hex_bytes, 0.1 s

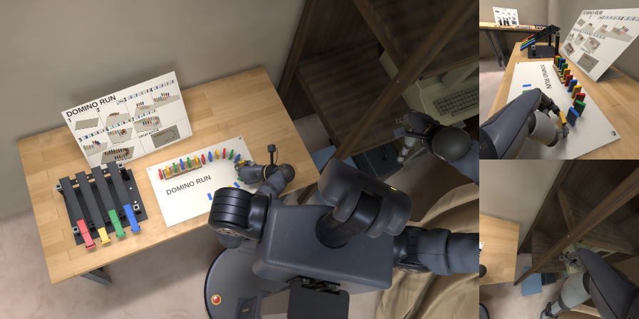R 514 884 447, 0 100 0, 19 0 98, 96, tips 15 -12 123, 21 106 124, 4 106 125, -13 107 122, -28 104 102. L 140 1438 584, -24 76 61, 92 -2 39, 11, tips 15 -28 125, 15 -62 126, 7 -45 62, -10 -42 56, -22 -42 51. Base. Camera 1470, 8 92 39, 100 -9 0

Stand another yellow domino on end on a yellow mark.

800800800800800800000800800800800800800800800800800800800800800800800800800800800800FFF7F58518147F37B4819800800800800800800800800800800800800
